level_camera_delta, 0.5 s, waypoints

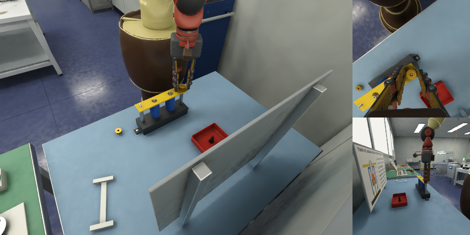R 39 410 509, -1 100 0, 100 1 5, 32. Camera 1377, 3 76 64, 100 -4 0

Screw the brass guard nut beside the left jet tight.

R500499500500501500482
